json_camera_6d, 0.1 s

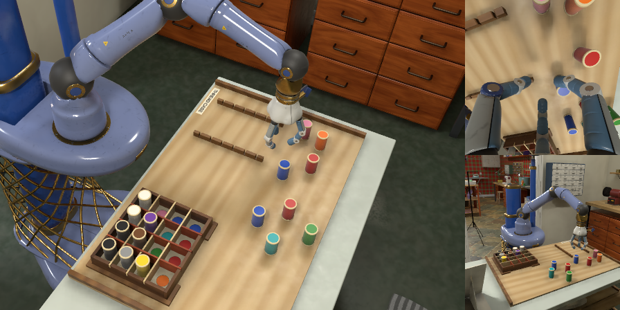R 128 -45 1471, -6 67 74, 31 72 -62, 43, tips 0 -30 146, 26 15 146, -26 15 146. Base. Camera 1172, 6 -66 -75
{"arm": {"position": [0.128, -0.045, 1.471], "rotation": [0.950, -0.190, 0.247, 0.306, 0.721, -0.622], "gripper": 0.043, "thumb": [0.000, -0.030, 0.146], "index": [0.026, 0.015, 0.146], "middle": [-0.026, 0.015, 0.146]}, "base": [0.000, 0.000, 0.000]}

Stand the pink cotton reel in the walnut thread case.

{"arm": {"position": [0.171, -0.077, 1.504], "rotation": [0.949, -0.200, 0.243, 0.310, 0.726, -0.613], "gripper": 0.043, "thumb": [0.000, -0.029, 0.147], "index": [0.026, 0.014, 0.146], "middle": [-0.026, 0.015, 0.146]}, "base": [0.000, 0.000, 0.000]}
